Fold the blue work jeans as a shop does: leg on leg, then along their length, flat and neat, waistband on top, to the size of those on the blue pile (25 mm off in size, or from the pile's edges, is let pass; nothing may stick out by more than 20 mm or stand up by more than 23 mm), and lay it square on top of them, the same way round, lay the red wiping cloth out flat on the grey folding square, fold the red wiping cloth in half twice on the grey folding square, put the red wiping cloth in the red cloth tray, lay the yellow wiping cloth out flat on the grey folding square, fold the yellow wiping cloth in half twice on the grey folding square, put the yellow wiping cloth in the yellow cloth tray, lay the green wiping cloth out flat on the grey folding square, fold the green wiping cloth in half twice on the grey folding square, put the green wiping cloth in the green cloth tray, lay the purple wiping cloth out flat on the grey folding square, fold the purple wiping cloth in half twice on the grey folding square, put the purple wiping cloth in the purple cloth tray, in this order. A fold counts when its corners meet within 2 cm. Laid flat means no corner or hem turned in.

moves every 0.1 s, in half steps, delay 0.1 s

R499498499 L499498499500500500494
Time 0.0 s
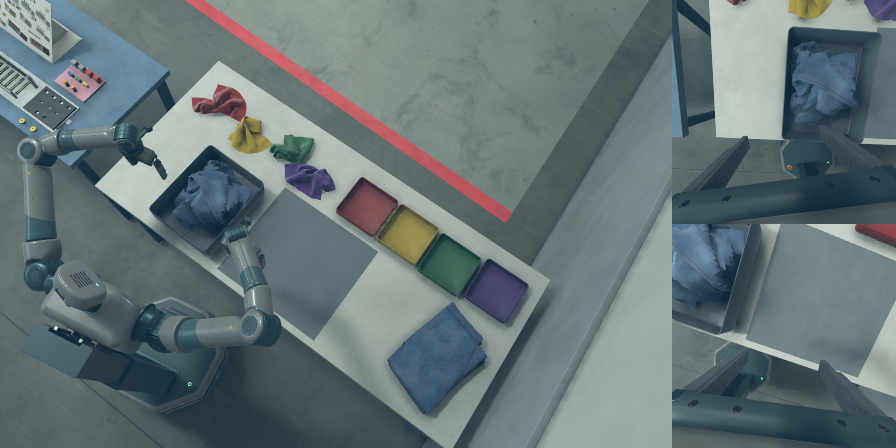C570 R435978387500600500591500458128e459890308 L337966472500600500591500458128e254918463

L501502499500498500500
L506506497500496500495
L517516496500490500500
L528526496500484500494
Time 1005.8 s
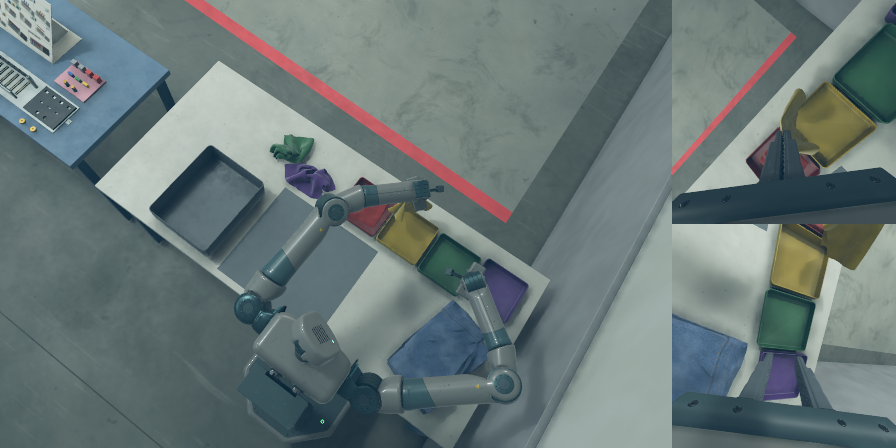C570 R647982374519593532549463579041e645908269 L600989459509595528531525408003e512913414

hold
hold
hold
hold
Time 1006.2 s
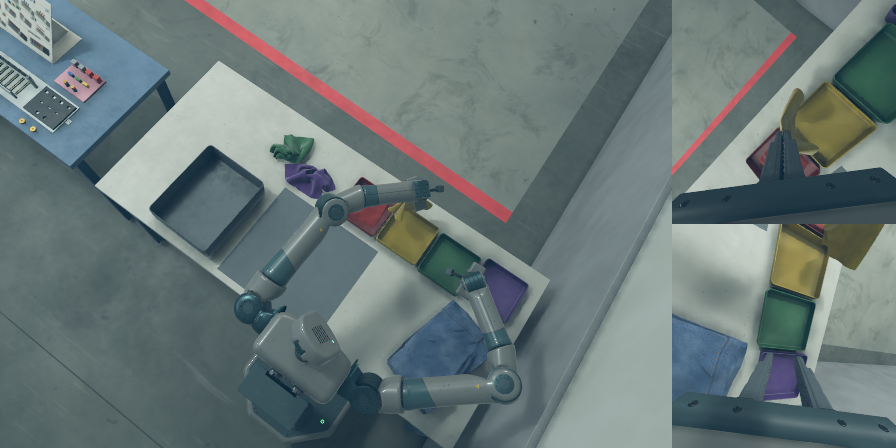C570 R647982374519593532549463579041e645908269 L600989458509595528531525408003e512913414

hold
hold
L497502497
L497510497
L497522497501498501500e514516494
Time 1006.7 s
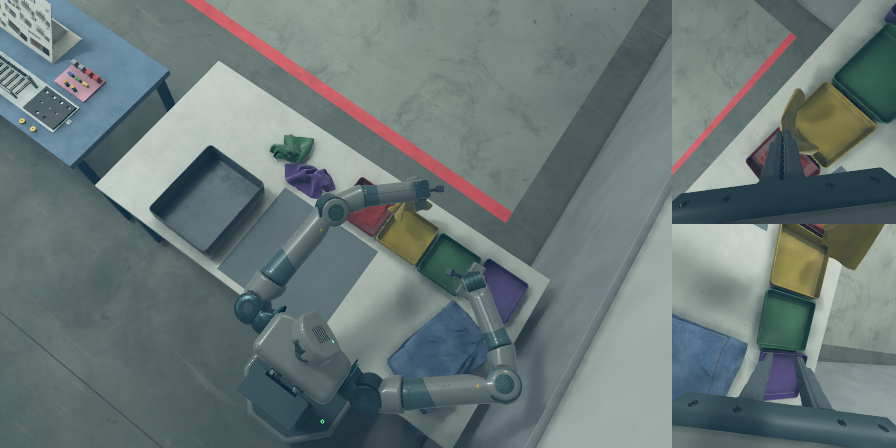C570 R647982374519593532549463579041e645908269 L600990458509595528531525408003e512913414

L497530497
L497536497
L496536496503500500500
L497532492504502501500
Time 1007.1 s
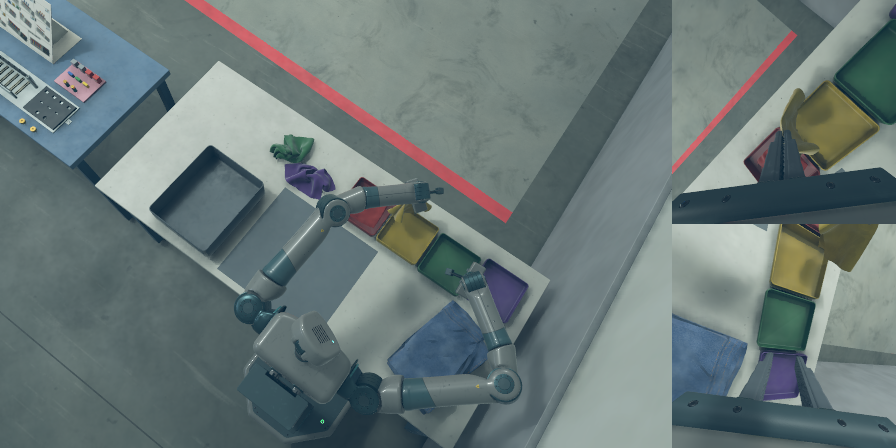C570 R647982374519593532549463579041e645907269 L600994458508595529531525408003e513915413

L498526485
L499522475504502501500
L500520467504502501500e507514498
L501520463504502501500
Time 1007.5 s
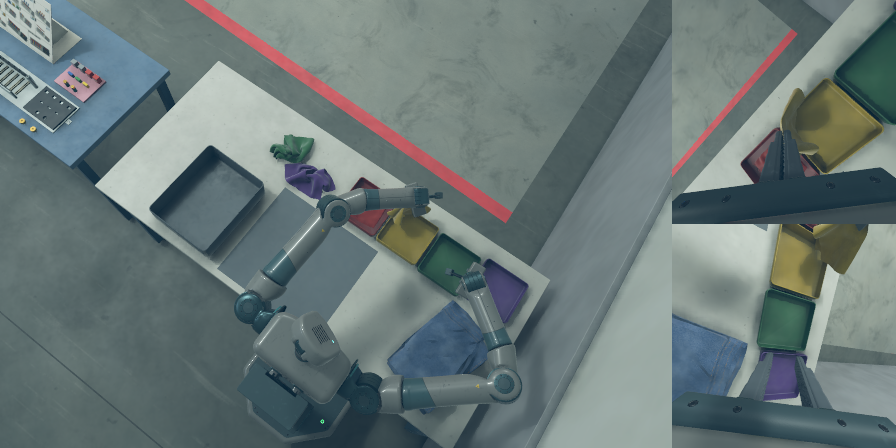C570 R647982374519593532549463579041e645907269 L600999456508595531530527409003e514916414

L503520464504502501500
L503522464506502503500
L504524466507502501500
L504526463507502501500
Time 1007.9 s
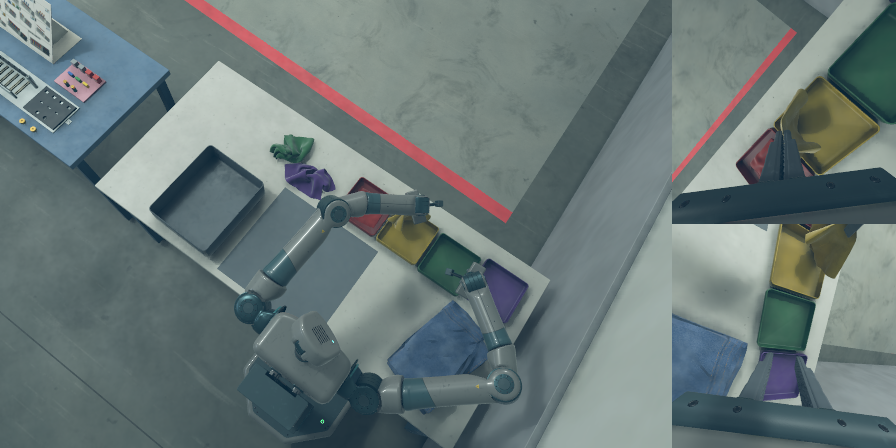C570 R647982374519593532549463579041e645908269 L601999451507594533529530409003e514917413

L504526463507502501500
L504528463506504503500
L504530463504504504500
L504536460504504504500e525530488
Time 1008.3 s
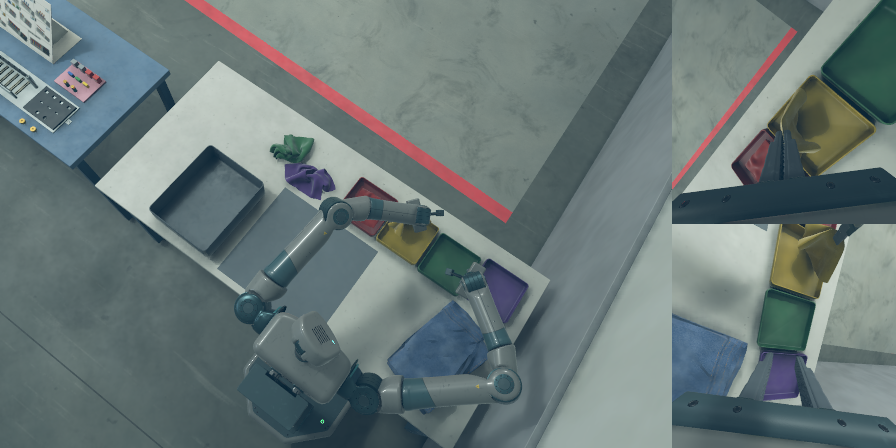C570 R647982374519593532549463579041e645908269 L602999446507593537527534410003e516917411

L505540459505502507500e524540489
L503538462503502506500
L501530469503502506500
L499520480503502503500
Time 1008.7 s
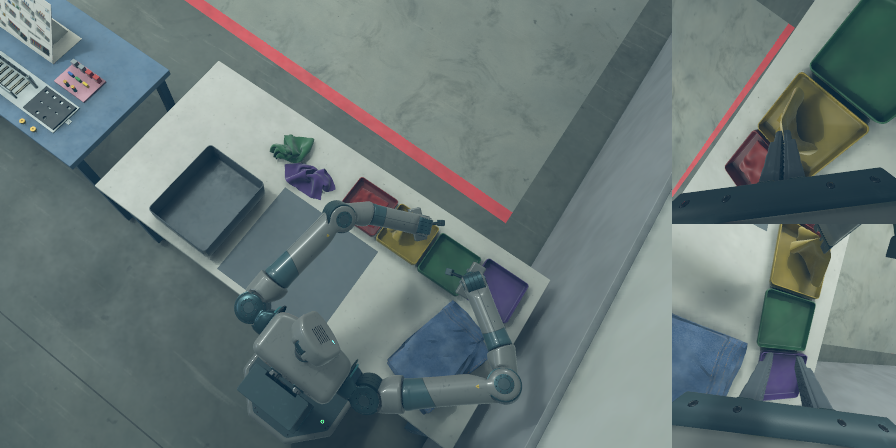C570 R647982374519593532549463579041e645907269 L603999440505592539525536410003e519921410

hold
hold
hold
hold
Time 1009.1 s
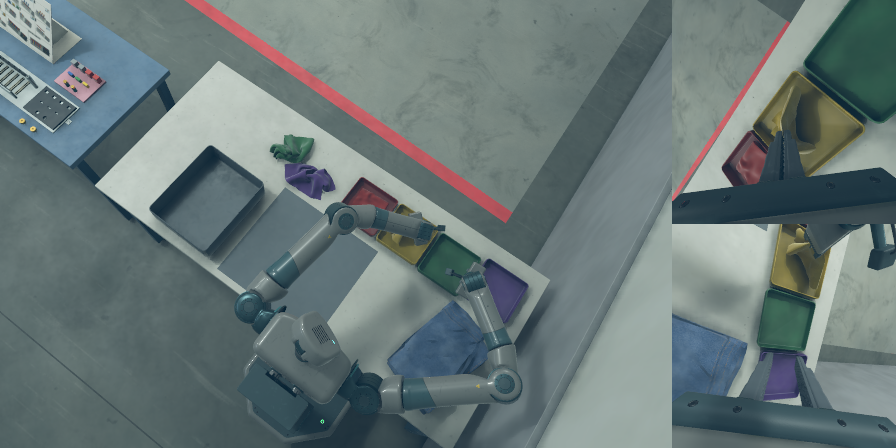C570 R647982374519593532549463579041e645907269 L604999437504592540523538410003e521922409

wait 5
L497502503
L499506507
L501514511
L502520515
L501522517
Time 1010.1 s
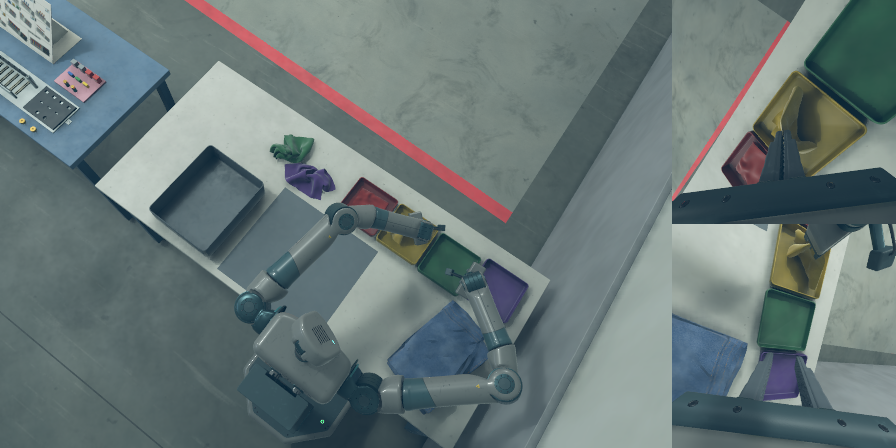C570 R647982374519593532549463579041e645907269 L604999438504592540523538410003e521923409

L499520516
L497514506
L498512493503500500500
L502508480506500503500e512518487
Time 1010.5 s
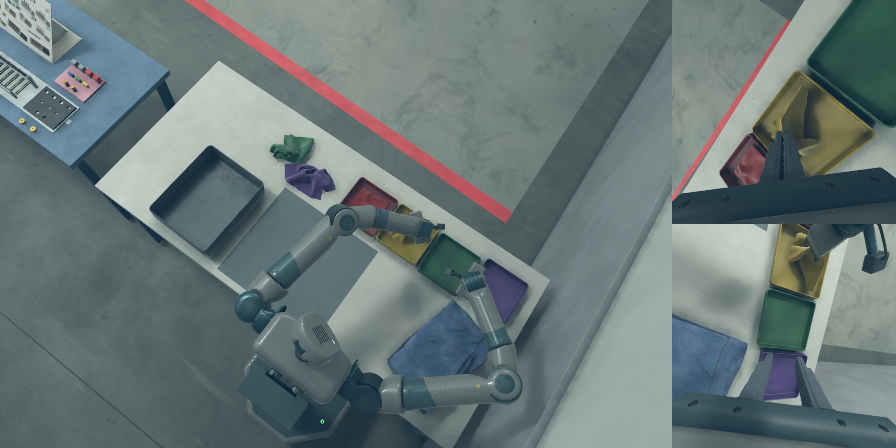C570 R647982374519593532549463579041e645907269 L604999440504592539523538410003e522927409

L504506469507502504500e518524486
L504504460507502504500
L502504456507502504500
L501504455507500504500
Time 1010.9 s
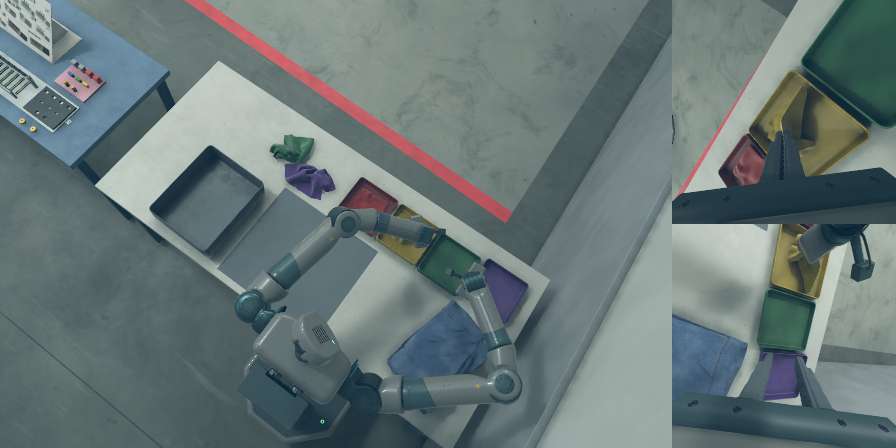C570 R647982374519593532549463579041e645907269 L605999437503591542522541411003e523929408

L499508456507500504500e520518481
L501510457506500503500e515528487
L501516457506502503500
L502518459
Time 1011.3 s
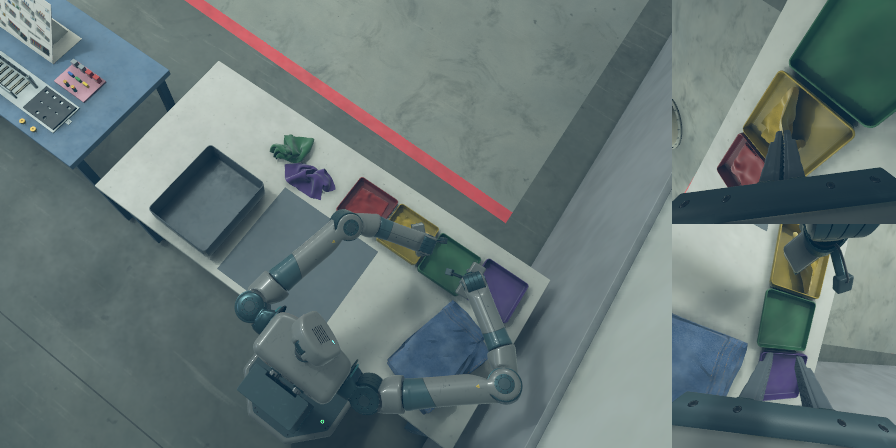C570 R647982374519593532549463579041e645907269 L606999430501589546521544413003e526930406

L501518460504502504500
L500514467
L499512475
hold
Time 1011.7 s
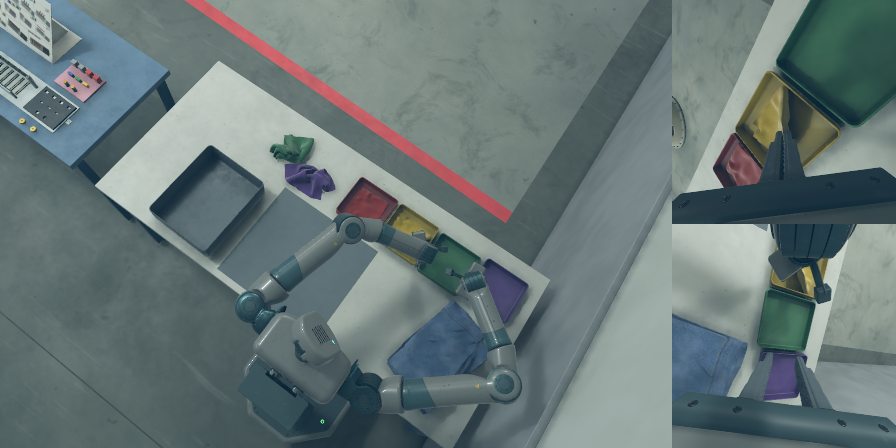C570 R647982374519593532549463579041e645908269 L606999424500588547519547414003e528933403

hold
hold
hold
R494498495 L497500497
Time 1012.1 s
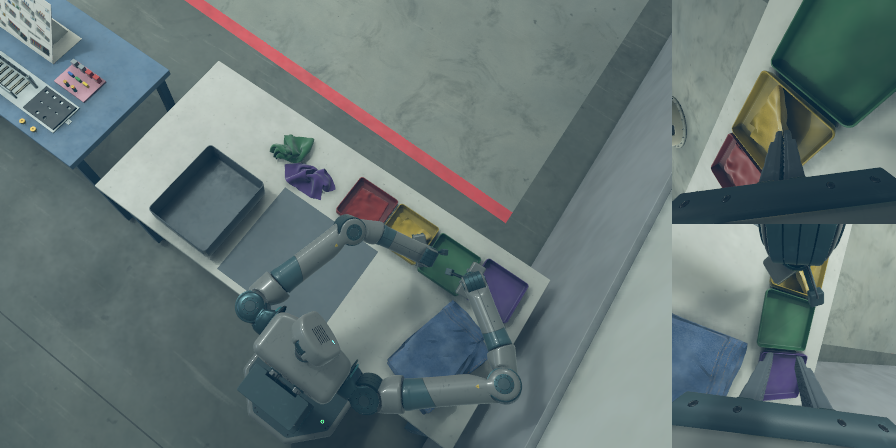C570 R647982374519593532549463579041e645908269 L606999422500588548519547414003e529933403

R492498490 L498502496
R488496484 L498504493
R483496477 L498508490
R477496471 L497510489499500499500
